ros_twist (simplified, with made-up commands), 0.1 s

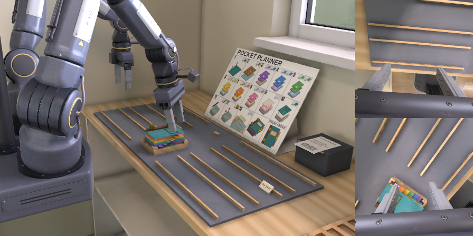R 443 -82 121, 19 -8 -98, -76 -64 -9, 56. L 414 280 160, -1 0 -100, 1 -100 0, 85. Base. Camera -88 -1059 552, 45 82 -35, 88 -48 1

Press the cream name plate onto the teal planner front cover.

right_twist: {linear: {x: 0.062, y: -0.201, z: -0.021}, angular: {x: -0.21, y: -0.33, z: 0.54}}
right_gripper: {position: 0.056}
left_twist: {linear: {x: 0.000, y: 0.000, z: 0.000}, angular: {x: 0.00, y: 0.00, z: 0.00}}
left_gripper: {position: 0.085}
cmd_vel: {linear: {x: 0.000, y: 0.000}, angular: {z: 0.00}}
